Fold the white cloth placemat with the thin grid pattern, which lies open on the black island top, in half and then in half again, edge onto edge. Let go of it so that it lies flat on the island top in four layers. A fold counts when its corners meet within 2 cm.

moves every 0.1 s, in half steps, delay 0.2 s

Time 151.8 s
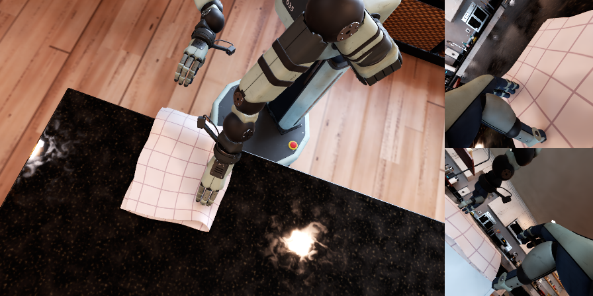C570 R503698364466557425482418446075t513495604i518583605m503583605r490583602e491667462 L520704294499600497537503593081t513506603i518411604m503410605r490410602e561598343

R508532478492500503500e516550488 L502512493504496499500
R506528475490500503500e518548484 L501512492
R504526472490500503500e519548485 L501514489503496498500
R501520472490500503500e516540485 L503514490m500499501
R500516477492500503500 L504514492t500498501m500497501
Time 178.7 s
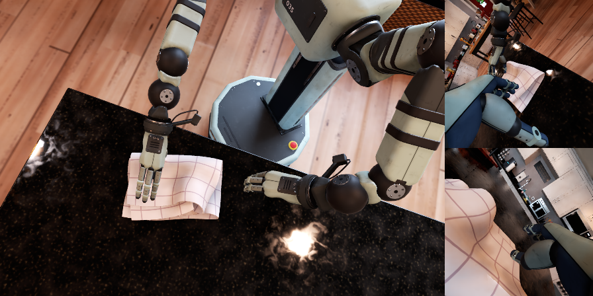C570 R485695297487592464490462408052t512542601i520604597m503610600r487607594e509646405 L553676287500600500595500469081t513510603i517411604m503411605r490410602e599587323

R492480549503504500500 L476500498499490493500
R485478562504504499500 L467500500498488491500
R485484559504504499500 L466500501498488491500
R489494544504504499500 L463500498498488491500
R495506526504502499500 L464502495498486491500
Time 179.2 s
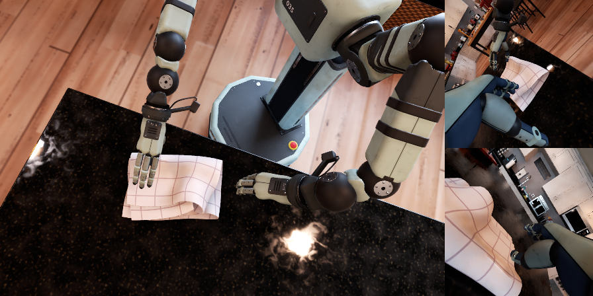C570 R483692306487593466488465407054t512542601i520606595m503610600r487607594e503641412 L548677286505600499597495475081t513510603i517411604m503411605r490410602e595587325

R499512511 L462502494497484490500
R501514502 L462502497497484490500
R499514493 L460502498497484490500
R502512486 L464502500497486490500
R502514483 L469506499498488491500
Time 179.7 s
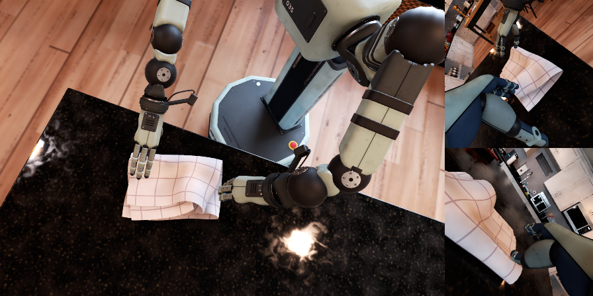C570 R481695310487594469486467407054t512542601i520606595m503610600r487607594e501640417 L538677284515599499598485488081t513510603i517411604m503411605r490410602e587588327

R502516483 L472510499498492494500
R502518486 L476516501499494496500
R500520490 L478516504
R499520496 L482518506
R500516497 L485518507
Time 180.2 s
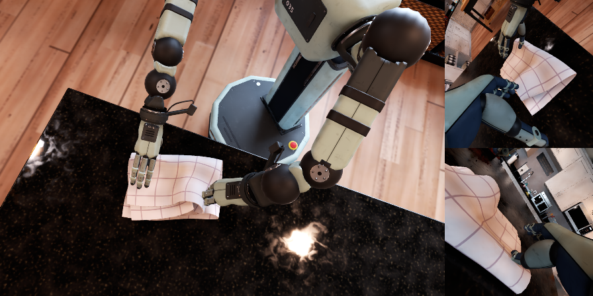C570 R481699305487594469487467407054t512542601i520606595m503610600r487607594e504644411 L530680283521598500598479497081t513510603i517411604m503411605r490410602e580591328

R502516499 L489518506
R503514500 L491516505
L495510504
R501504504 L498502504
hold
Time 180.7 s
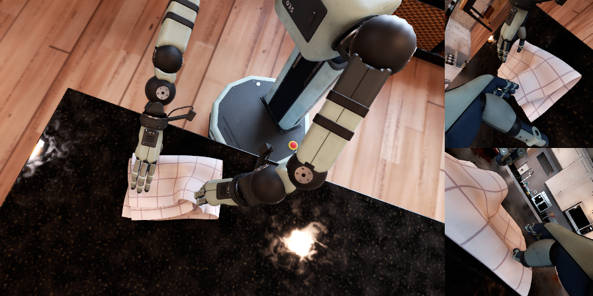C570 R481703304487594468487467407049t512546599i520606595m503610600r487607594e505647409 L526685284521598499598479497081t513510603i517411604m503411605r490410602e576594327

Rt500495502
Rt499495502
Rt498495502
Rt497496502 L501506502
Rt498496502 L498522501
L500532500
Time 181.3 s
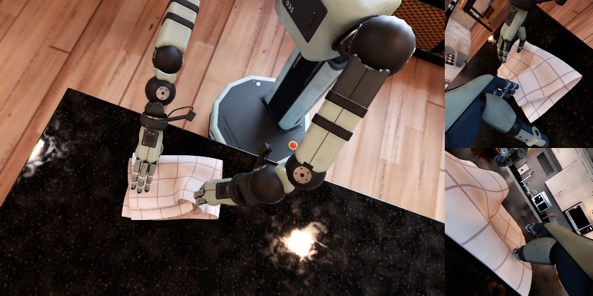C570 R481703304487594468487467407049t511546599i520606595m503610600r487607594e505647409 L526685284521598499598479497081t513510603i517411604m503411605r490410602e576594327

L504532499
L510526500
L516520501
L520516497
L524512494
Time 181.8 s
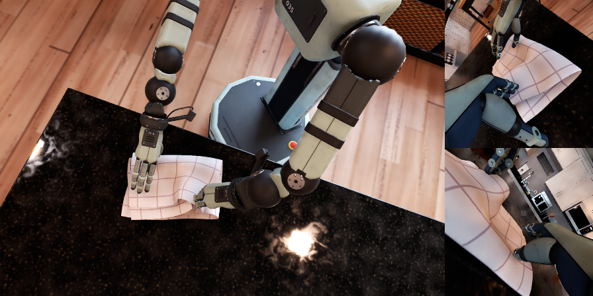C570 R481703304487594468487467407049t509547599i520606595m503610600r487607594e505647409 L527693283521598499598479497081t513510603i517411604m503411605r490410602e574597324

L526510495
L526504495
L525500496
L523498497
L519498498
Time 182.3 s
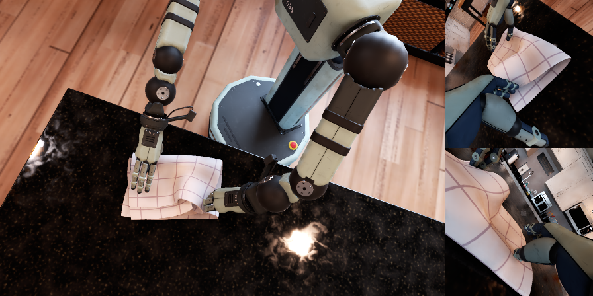C570 R481703304487594468487467407049t509547599i520606595m503610600r487607594e505647409 L533696281521598499598479497081t513510603i517411604m503411605r490410602e575598322

L510498500
hold
hold
L494474505
L482452506
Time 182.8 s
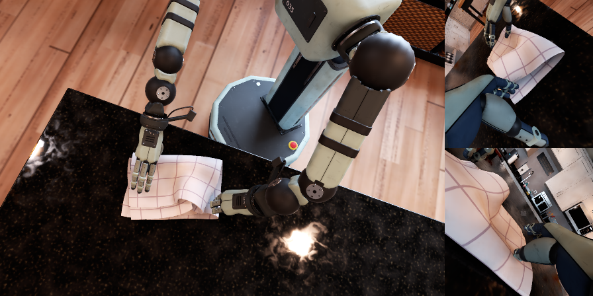C570 R481703304487594468487467407049t509547599i520606595m503610600r487607594e505647409 L537696281521598499598479497081t513510603i517411604m503411605r490410602e577597321

L460440511
L438442515
L419456517
L414476516
L419500513
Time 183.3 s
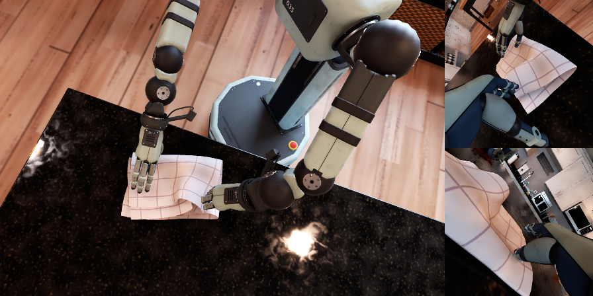C570 R481703304487594468487467407049t509547599i520606595m503610600r487607594e505647409 L529685282521598499598479497081t513510603i517411604m503411605r490410602e577594326

L432518510
L456534506
L480540503
L504530502
L521516501
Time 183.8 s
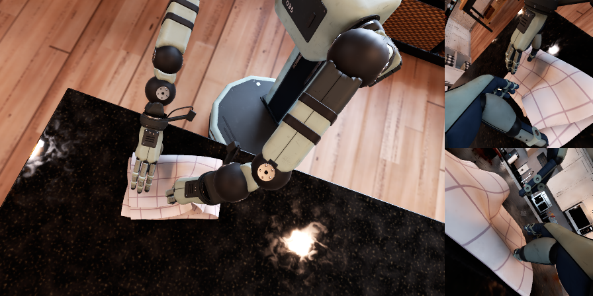C570 R481703304487594468487467407049t509547599i520606595m503610600r487607594e505647409 L510686284522598499598478497081t513510603i517411604m503411605r490410602e568601325

L529506498
L532508498
L530510497
L530514497
L528516496
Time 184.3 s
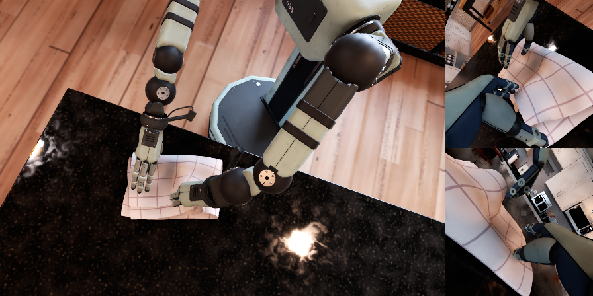C570 R481703304487594468487467407049t509547599i520606595m503610600r487607594e505647409 L514692284521598499598479497081t513510603i517411604m503410605r490410602e569601324

L526518498
L523520497i501501500
L520522500
L514516502i501503501
hold
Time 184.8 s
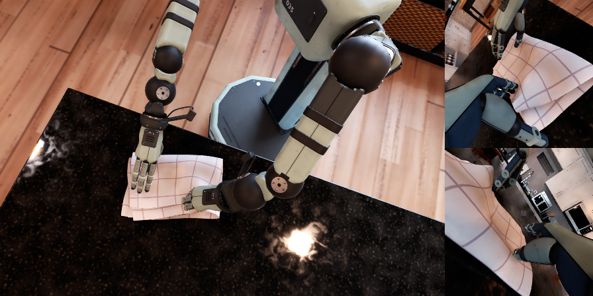C570 R481703304487594468487467407049t509547599i520606595m503610600r487607594e505647409 L521696282520598499598480497081t513510603i517409603m503410605r490410602e570601322

L502500503
Lm500502501
Li500502501
hold
hold
R500486503t501494503i500496502m500492503r501492505 L500484503
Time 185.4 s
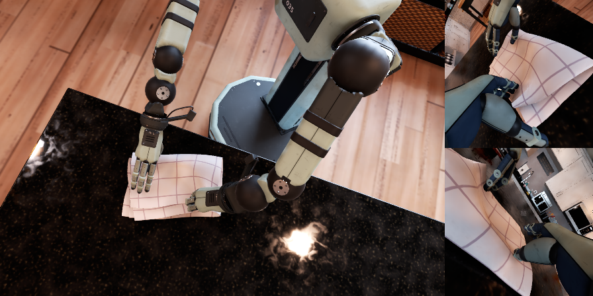C570 R481703304487594468487467407049t509547599i520606595m503610600r487607594e505647409 L522698282521598499598479497081t513510603i518411604m503410605r490410602e570602322

R502472499t503494505i498479510m500475506r502479508 L497470502m500502501
R507462489496502501500m500476505r502480507 L500460503
R514462479491504502500 L505460504i500499500m500500499
R520464470487506503500i500496500r501494501 L511464504m500499499
R522468463484506502500i500499499m500495500r500495500 L512468503
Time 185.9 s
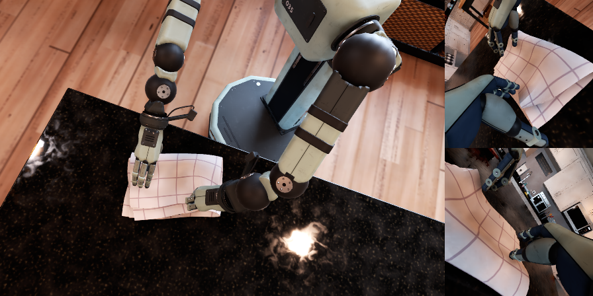C570 R482698302486593467486465407033t512541604i518585606m503587605r489588602e506645408 L522692282521598499598479497081t513510603i518412605m503411606r490410602e571600323

R523472462482508503500i500501499m500495500e518518481 L518472504
R522478463482510503500t500496500m500495500r500496500 L524476504
R523488464482510503500i500503498m500495500r500495500 L536482505
R523494467485510504500i500503498m500495500r500495500 L547490502
R522500473488508504500i500508498m500495500r500495500 L548494500
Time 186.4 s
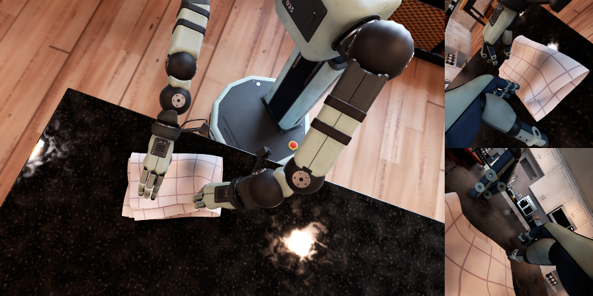C570 R487691291481587455481452414028t513540604i517579607m503580605r489581602e510646404 L526685282521598499598479497081t513510603i518412605m503411605r490410602e576595325

R518502478488506504500m500495500r500495500 L542496503
R510502490491504502500m500495500r500495500 L524498504
R503500500m500495500r500495500 L508498504
Rm500495500r500495500 L500498503
Rm500495500r500495500
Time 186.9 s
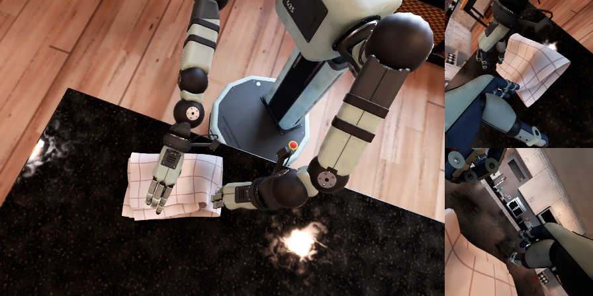C570 R491691284476582449477444421030t512537604i517587605m503572605r490573602e515651399 L536684282521598499598479497081t513510603i518412605m503411605r490410602e580591327

R502498503m500495500r500495500
Rm500495500r500495500
Rm500495500r500495500
Rm500495500r500495500
Rm500495500r500495500
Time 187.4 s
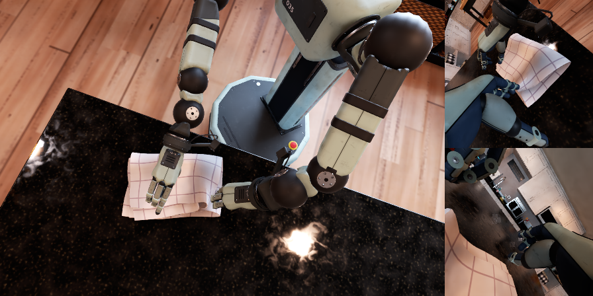C570 R491691284476582449477444421026t512537604i517587605m504565605r490565602e515651399 L536684282521598499598479497081t513510603i518412605m503411605r490410602e580591327

Rm500495500r500495500
Rm500495500r500495500
Rm500495500r500495500
Rm500495500r500495500
Rm500495500r500495500
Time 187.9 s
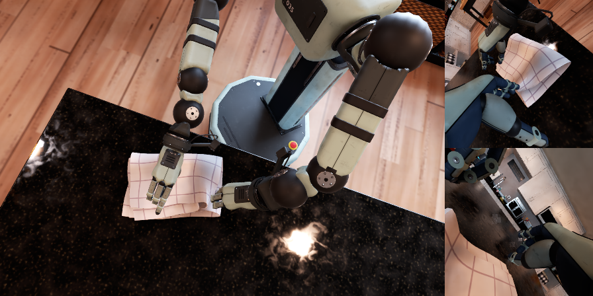C570 R491691284476582449477444421023t513537604i517587605m504557605r490558602e515651399 L536684282521598499598479497081t513510603i518412605m503411605r490410602e580591327

Rm500495500r500495500
Rm500495500r500495500
Rm500495500r500495500
Rm500495500r500495500
Rm500495500r500494500
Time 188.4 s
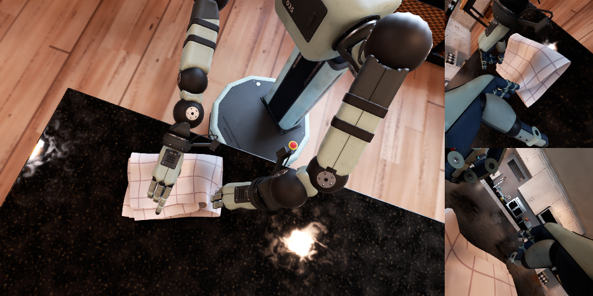C570 R491691284476582449477444421019t513537604i517587605m504549605r490550602e515651399 L536684282521598499598479497081t513510603i518412605m503411605r490410602e580591327

Rr500497500
Rt501507497i500495501m500498498r500515500
Rt500499500i500499500m500499499r500512500
Rt500499500i500498500m500498500r500495499
Ri500496499r500494499
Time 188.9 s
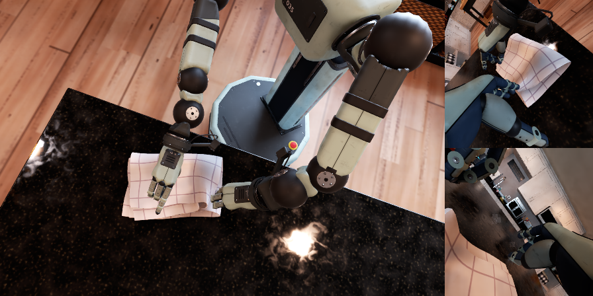C570 R491691284476582449477444421013t513539603i517584606m504544605r489552603e515651399 L536684282521598499598479497081t513510603i518412605m503411605r490410602e580591327

Ri500495500r500494499
Ri500495500r500497500
Ri500494500r500496500
Rm500499500r500495500
Rt500498500i500495500
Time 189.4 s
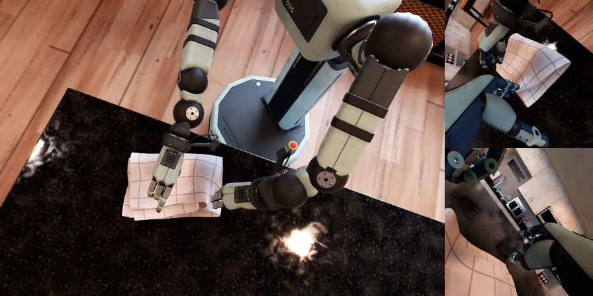C570 R491691284476582449477444421012t513536604i517579605m504543606r489547602e515651399 L536684282521598499598479497081t513510603i518412605m503411605r490410602e580591327

Ri500495500
Ri500494500
Rt500498500i500495500
Ri500495500
Ri500495500
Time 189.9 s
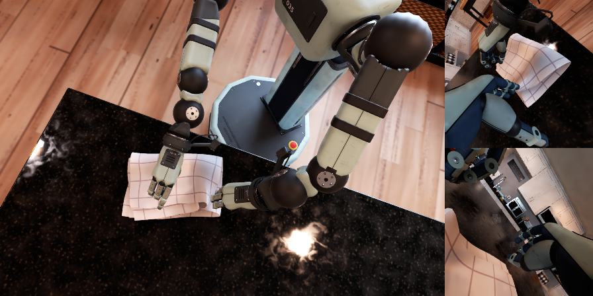C570 R491691284476582449477444421009t513534604i517570605m504542606r489543602e515651399 L536684282521598499598479497081t513510603i518412605m503411605r490410602e580591327

Rt500499500i500495500
Rt500499500i500495500
Rt500499500i500495500
Rt500499500i500495500
Rt500499500i500495500
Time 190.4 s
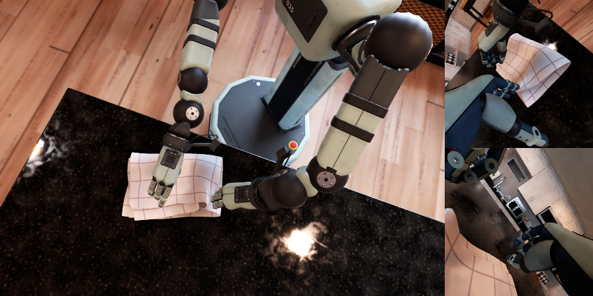C570 R491691284476582449477444421007t513533604i517562605m504542606r489543602e515651399 L536684282521598499598479497081t513510603i518412605m503411605r490410602e580591327

Ri500495500
Rt500499500i500495500
Ri500495500
Ri500495500
Rt500499500i500495500
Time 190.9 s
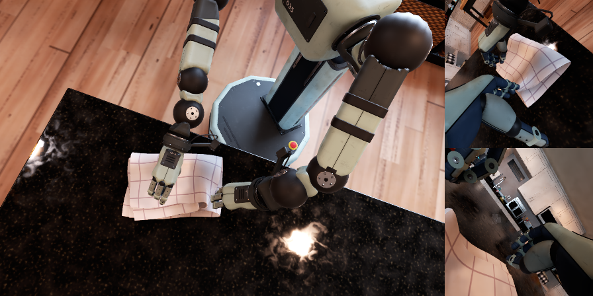C570 R491691284476582449477444421004t513531604i517555605m504542606r489543602e515651399 L536684282521598499598479497081t513510603i518412605m503411605r490410602e580591327

Ri500495500
Ri500495500
Ri500495500
Ri500494500
Rt500503499i500495499m500499499
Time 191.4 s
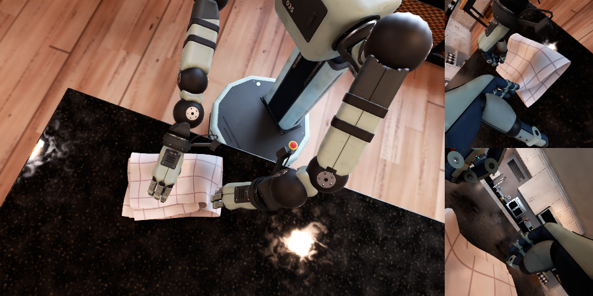C570 R491691284476582449477444421002t513531604i517547606m504542606r489543602e515651399 L536684282521598499598479497081t513510603i518412605m503411605r490410602e580591327

Rt502518493i500490495m500495497
Rt504529485i499485491m501491495
Rt505531482i499484490m501491495
Rt503520490i498488494m500494497
Rt501510494i499492496m499497498
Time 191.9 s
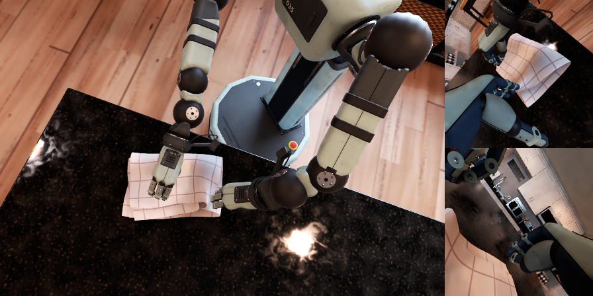C570 R491691284476582449477444421000t513538602i518543604m505540604r489543602e515651399 L536684282521598499598479497081t513510603i518412605m503411605r490410602e580591327

Rt501501499i499497499m500499500
Rt499493502i498503501m499501501
Rt499494502i499502501
hold
Rm500501500
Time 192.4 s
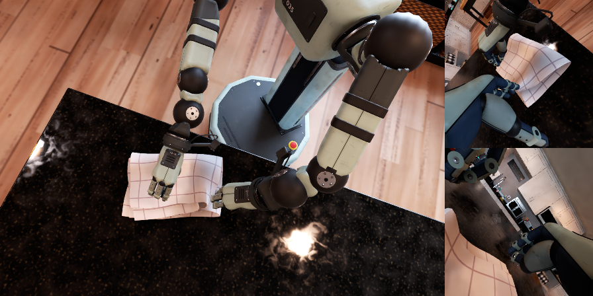C570 R491691284476582449477444421000t512538601i519544605m503539604r489543602e515651399 L536684282521598499598479497081t513510603i518412605m503411605r490410602e580591327

hold
Ri500499500
hold
R502502503 L501504502
R502514503i500499499 L503518498
R501526504i499499499 L502534493
R500528503 L497540492
R501526504t499499501i499499500 L489534496
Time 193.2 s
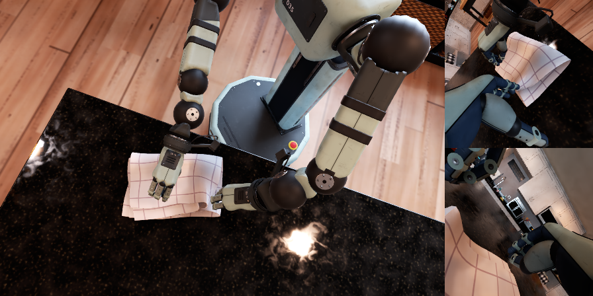C570 R491693284476582449477444420000t512536602i519544605m503540605r489543602e516652398 L536687282521598499598479497081t513510603i518412605m503411605r490410602e580592326

R501522504 L480522500
R501518504i500498500 L472512504
R502516506 L468508505
R504514505 L471512505
R501510504 L478516504
